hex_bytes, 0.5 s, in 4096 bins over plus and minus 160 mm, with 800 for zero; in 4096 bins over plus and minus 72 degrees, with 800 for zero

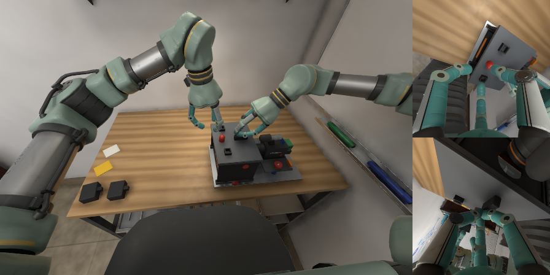R 116 370 386, -63 77 -6, 10 0 -99, 0, tips 0 -4 146, 1 6 144, -7 2 146. L 13 317 369, 17 99 1, 43 -8 90, 39, tips 0 27 146, 24 -14 146, -24 -14 146. Base. Head -6 46. Camera 1341, 0 72 70, 100 0 0

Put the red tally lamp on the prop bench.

8008008008008008009C880080080080080080080080080074C8589018138077E6B87800800800800800800800800800800800800800800
